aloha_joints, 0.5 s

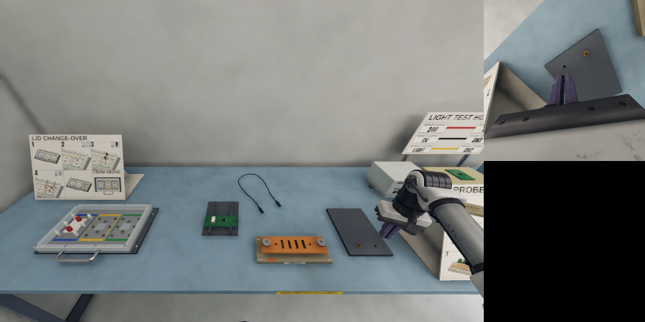R joints 94 89 -84 83 -92 96 8, 595 -467 89, 0 -1 -100, 34 94 -1, 5. Torso joints 679. Base. Camera 258 2 609, 82 2 -57, 2 -100 0
[1.640, 1.553, -1.467, 1.448, -1.609, 1.670, 0.146, 0.04, 0.679, 0.000, 0.000, 0.000]

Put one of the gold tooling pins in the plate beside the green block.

[1.675, 1.554, -1.467, 1.633, -1.583, 1.682, -0.017, 0.00, 0.679, 0.000, 0.000, 0.000]
